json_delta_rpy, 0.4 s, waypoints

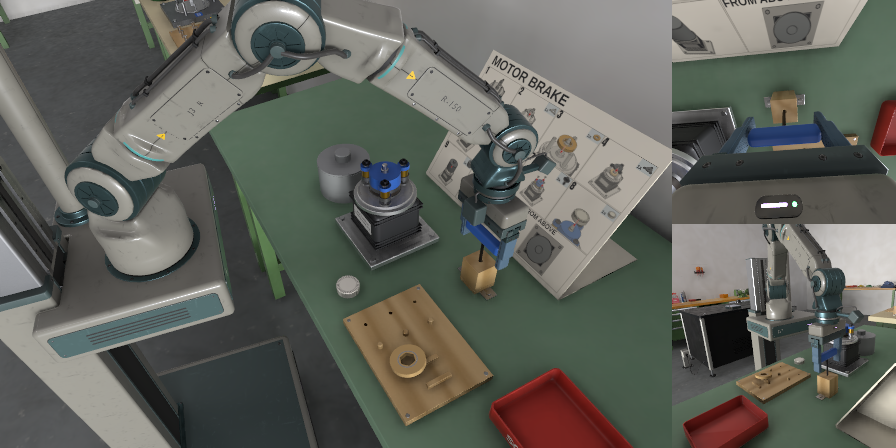R 610 -176 103, 0 1 -100, 16 -99 -1, 84. Base. Camera 247 -672 737, 15 70 -70, 95 -29 -8

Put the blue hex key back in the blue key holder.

{"arm": {"position": {"x": -1.0, "y": 0.2, "z": -0.1}, "grip": 0.87}}
